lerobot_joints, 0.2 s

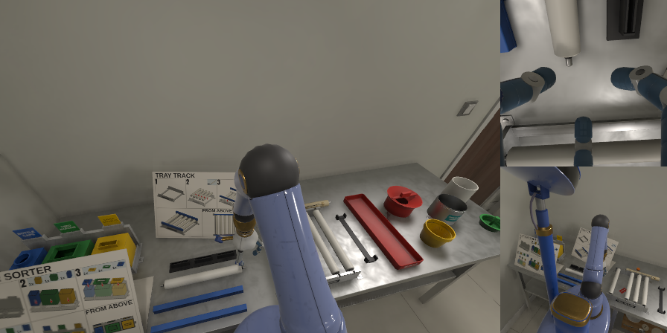R joints -13 32 -6 123 8 24 35, 437 53 84, 1 0 -100, 82 -57 1, 55, tips 0 -36 147, 31 18 147, -31 18 146. Torso joints 590. Base. Camera 24 131 828, 77 -18 -61, -23 -97 0
{"j1.pos": -13.0, "j2.pos": 32.5, "j3.pos": -5.9, "j4.pos": 123.2, "j5.pos": 8.2, "j6.pos": 24.1, "j7.pos": 35.2, "grip.pos": 39, "thumb_x.pos": 0.0, "thumb_y.pos": -36.0, "thumb_z.pos": 146.7, "index_x.pos": 30.7, "index_y.pos": 18.0, "index_z.pos": 146.8, "middle_x.pos": -31.0, "middle_y.pos": 17.5, "middle_z.pos": 146.5, "t1.pos": 590.0, "forward.pos": 0.0, "left.pos": 0.0, "turn_left.pos": 0.0}

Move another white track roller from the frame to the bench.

{"j1.pos": -7.6, "j2.pos": 31.5, "j3.pos": -8.7, "j4.pos": 123.4, "j5.pos": 10.6, "j6.pos": 25.8, "j7.pos": 36.4, "grip.pos": 39, "thumb_x.pos": 0.0, "thumb_y.pos": -36.1, "thumb_z.pos": 146.6, "index_x.pos": 30.8, "index_y.pos": 18.1, "index_z.pos": 146.7, "middle_x.pos": -31.2, "middle_y.pos": 17.6, "middle_z.pos": 146.4, "t1.pos": 590.0, "forward.pos": 0.0, "left.pos": 0.0, "turn_left.pos": 0.0}
